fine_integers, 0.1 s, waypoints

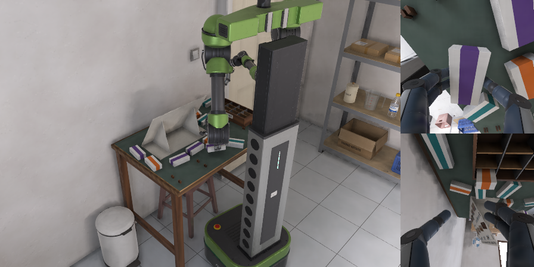R 650 -237 1029, -1 63 -77, -97 -20 -16, 59, tips 0 -39 145, 12 38 146, -12 38 146. L 234 100 867, -8 -12 -99, 94 -35 -3, 49, tips 0 32 145, 12 -34 146, -12 -34 147. Base. Camera -1218 1221 2168, 68 -48 -55, -57 -82 0
65029,-23740,102919,-20173,15490,5598,5946,0,-3868,14476,1152,3782,14618,-1151,3794,14638,23358,10011,86734,25231,17640,-2044,4858,0,3206,14450,1152,-3366,14631,-1151,-3358,14662,0,0,0

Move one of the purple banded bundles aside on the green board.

65059,-23682,102946,-20108,15477,5734,5950,0,-3822,14477,1152,3817,14622,-1151,3830,14641,23321,9972,86254,25112,17842,-2031,3446,0,470,13584,1152,-991,14044,-1152,-982,13992,21,-6,-3
